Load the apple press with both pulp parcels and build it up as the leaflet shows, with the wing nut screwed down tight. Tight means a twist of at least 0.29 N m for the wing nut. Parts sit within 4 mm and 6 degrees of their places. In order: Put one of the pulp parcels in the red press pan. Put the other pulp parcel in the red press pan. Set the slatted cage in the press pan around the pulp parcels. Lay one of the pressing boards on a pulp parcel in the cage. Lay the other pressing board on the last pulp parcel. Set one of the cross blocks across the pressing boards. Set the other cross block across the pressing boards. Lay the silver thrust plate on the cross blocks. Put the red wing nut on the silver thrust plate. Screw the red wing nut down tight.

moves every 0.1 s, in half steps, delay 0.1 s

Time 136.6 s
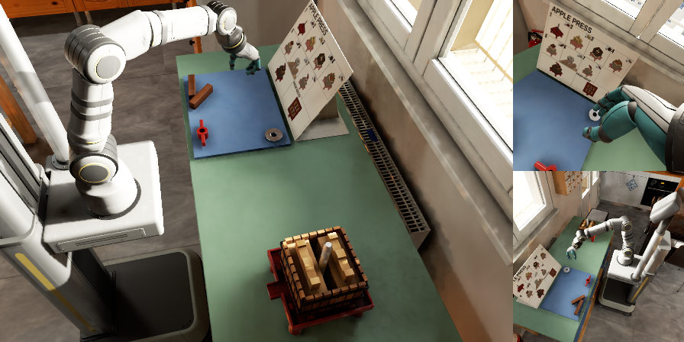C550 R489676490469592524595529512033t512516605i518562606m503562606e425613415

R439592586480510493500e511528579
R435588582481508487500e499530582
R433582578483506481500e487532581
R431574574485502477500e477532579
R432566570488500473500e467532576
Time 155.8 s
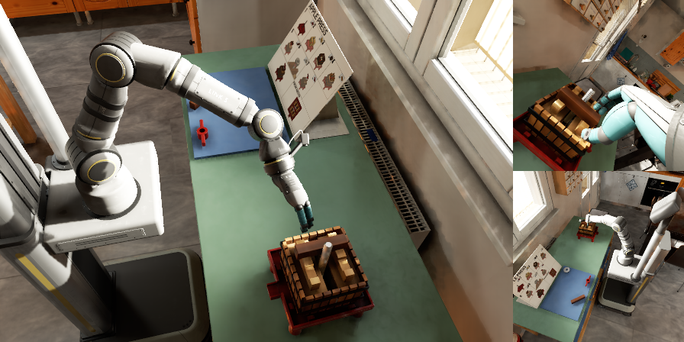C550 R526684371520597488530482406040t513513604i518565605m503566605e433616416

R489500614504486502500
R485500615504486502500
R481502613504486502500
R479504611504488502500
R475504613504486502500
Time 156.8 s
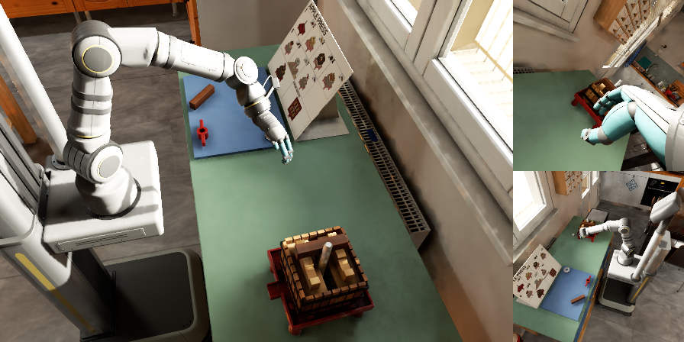C550 R515686422519598497549488414040t513513604i518565605m503566605e422613420

R462514606504486502500
R460514606504486502500
R460514604504486502500
R460516604504486502500
R458518604504486502500
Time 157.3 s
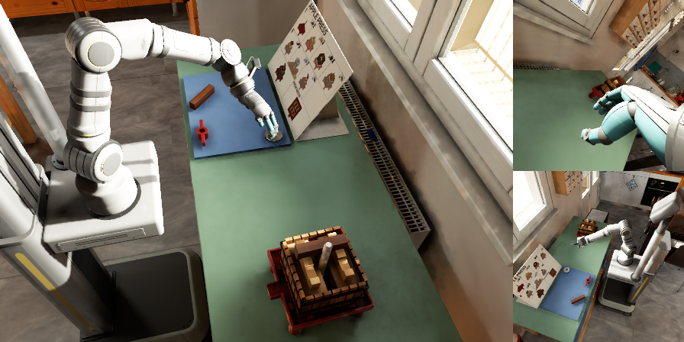C550 R507688443518598500557490419040t513513604i518565605m503566605e420613423

R456518606504486502500
R454518605504486502500
R452518601504486502500
R452520599506488500500
R450522597506488502500
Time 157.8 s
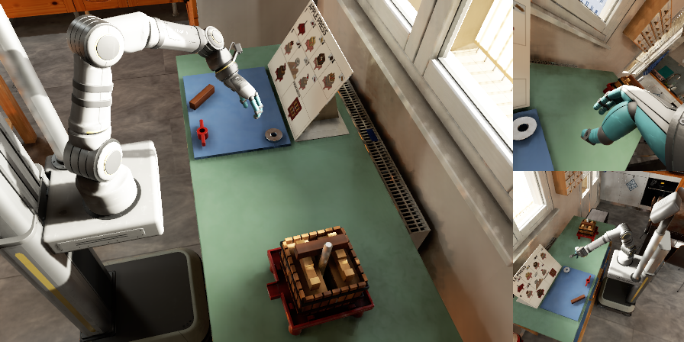C550 R495693468516599505566493425040t513513604i518565605m503566605e419616431

R448524597504486502500
R446528597504486502500
R444530595504486500500
R442530591504486500500
R442530591504486502500
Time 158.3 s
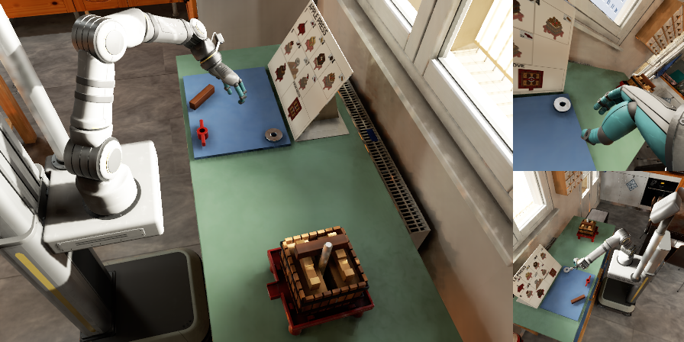C550 R485698487515598509572495431040t513513604i518565605m503566605e417620439

R440530591504486502500
R439534588506486502500
R435538586506486502500
R433542582504486502500
R431548578504486502500
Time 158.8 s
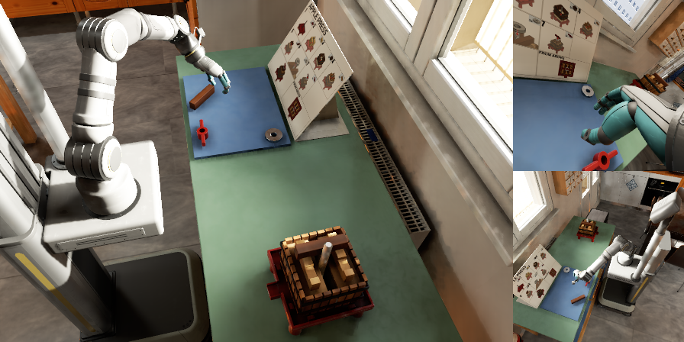C550 R469707509512598513580498440040t513513604i518565605m503566605e414628450

R429554574504486500500
R428556568506486500500
R435554556504488502500
R443550543504490502500
R456542529502492502500
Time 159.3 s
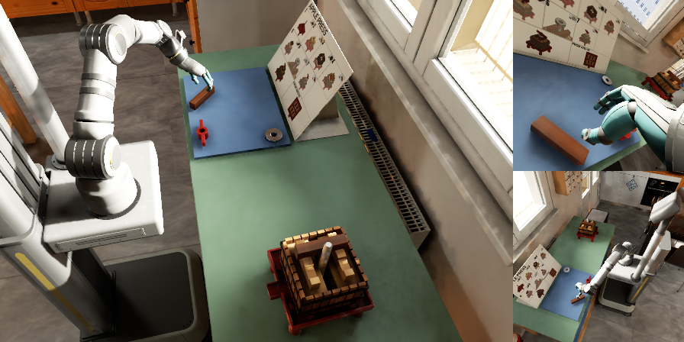C550 R455717522510598516585500447040t513513604i518565605m503566605e411635457

R469532518502494500500
R481518509502496500500
hold
hold
hold
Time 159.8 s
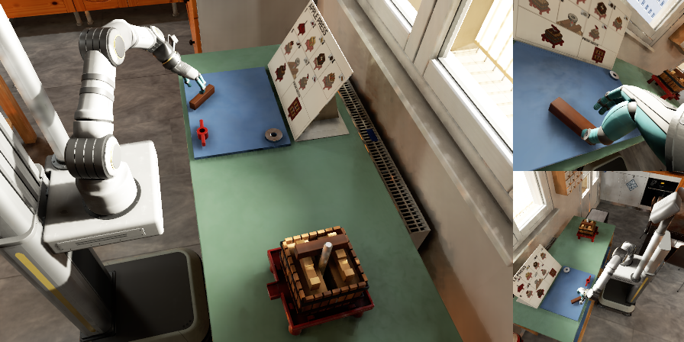C550 R449723525509598517587501450040t513513604i518565605m503566605e408639460

hold
hold
hold
R504498498
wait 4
R502514498500504500500
R502528496500506500500
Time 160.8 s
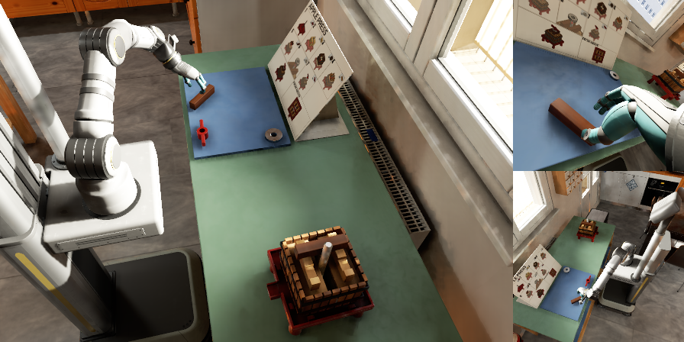C550 R450723525509598518586501450040t513513604i518565605m503566605e408640460

R502538496500508500500
R504540496500508500500
R502534496
R502528496500504500500
R502522496
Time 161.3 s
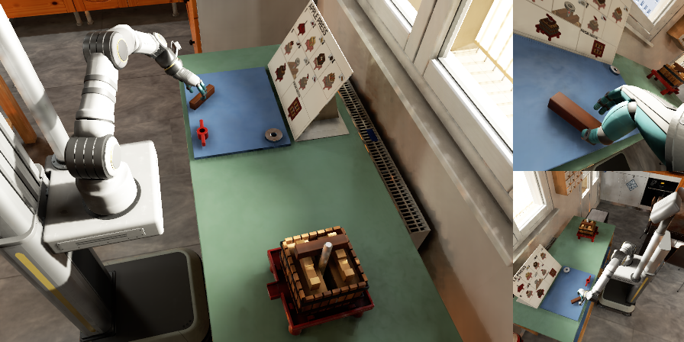C550 R450730525510598517584501445040t513513604i518565605m503566605e409644463

R502520498
R502520498
R500518498
R500512498
hold
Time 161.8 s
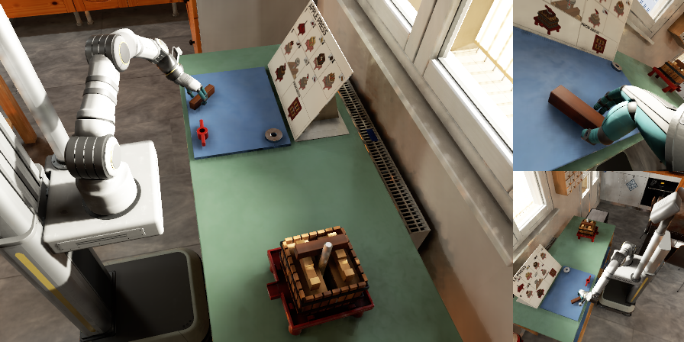C550 R450735525511598517583500445040t513513604i518565605m503566605e409647464

hold
hold
Rt500506500i500494500m500495500
Rt500511500i500489500m500489500
Rt500512500i500488500m500488500
Rt500509500i500494500m500495500
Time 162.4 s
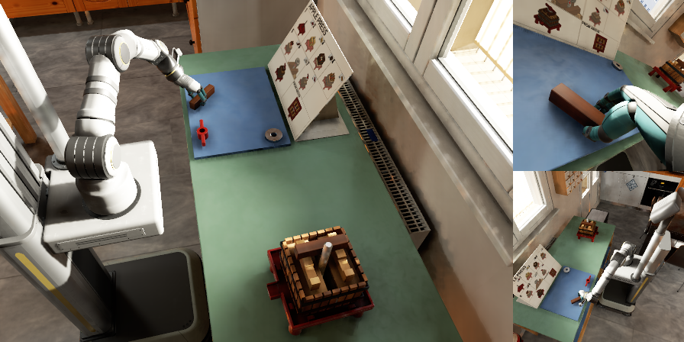C550 R450736525510598517583501445022t513522604i518556606m503556605e409647464

Rt500498500i500499500m500498500
Rt500506498i500494498m500498499
Rt501513496i500490497m500495498
Rt501519494i499487496m500494498
hold
Rt502519494i499487496m501494498
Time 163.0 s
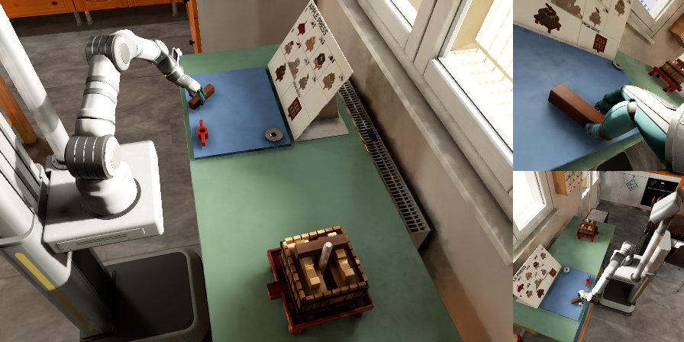C550 R450736525510598517583501445019t513523604i517554605m503555605e409647464

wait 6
R502494498
R502488498
R502478496
R502468496
R502452492
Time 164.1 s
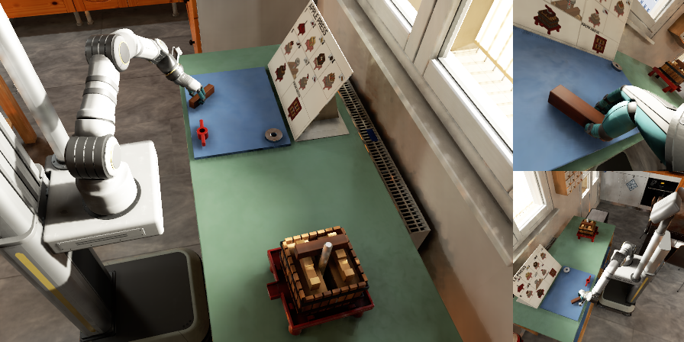C550 R450734525510598517583501445019t513523604i517554605m504555605e409646464

R505440490
R505452490
hold
R502492496
hold
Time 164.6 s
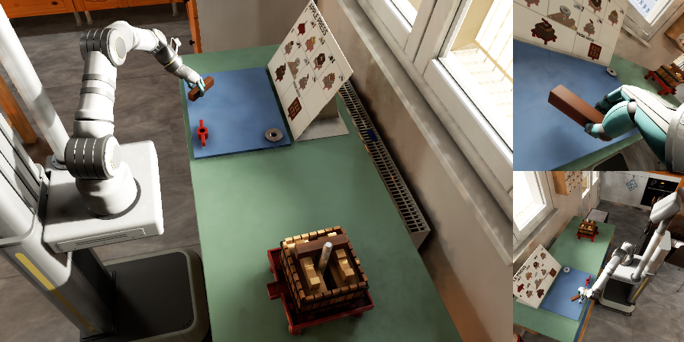C550 R451725523510598517583501445019t513523604i517554606m504555605e408640460

hold
R506490494
R515480491500502500500
R525468485500504500500
R535460478500506500500
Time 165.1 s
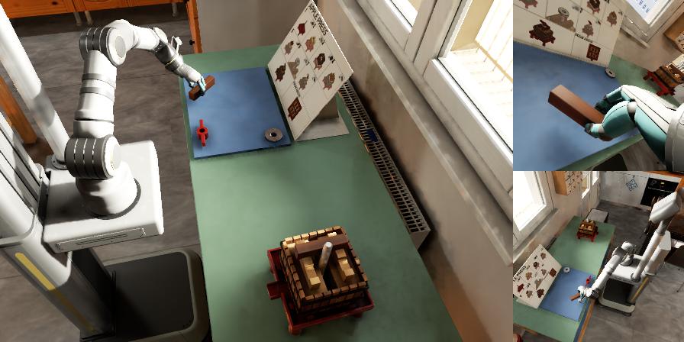C550 R452723522511598517583501444019t513523604i517554606m504555605e409639460

R546452467500508500500
R555446455500510500500
R557444445500510500500
R558446439500510500500
R556448435500510498500
